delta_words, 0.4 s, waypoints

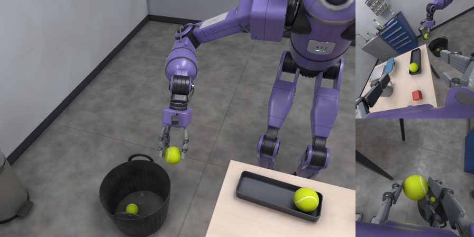R -60 881 782, -14 87 -47, -94 2 33, 60. L 503 586 569, -87 49 2, 21 35 91, 128. Camera 1563, -3 67 74, 100 5 0

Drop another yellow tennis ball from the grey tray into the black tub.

R left 76 down 112 away 69 tipnear 1 cw 14 tipleft 1 close 9 L right 0
